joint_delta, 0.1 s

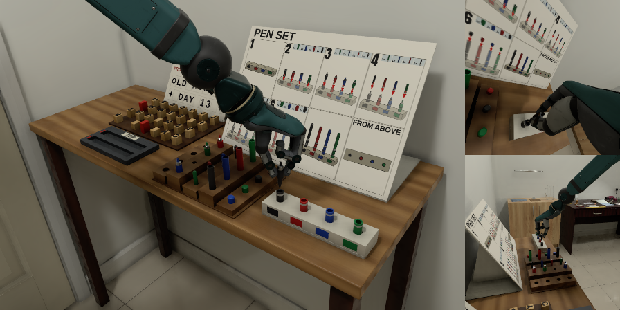R joints 20 39 97 8 0, 658 -202 894, 0 0 -100, 94 -34 0, 1, tips 18 35 124, 17 58 126, 6 45 62. Torso joints 605. Camera 322 -692 1257, 39 78 -48, 88 -48 -7

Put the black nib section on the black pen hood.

R501506502492499499t501515495i501486495m500500501
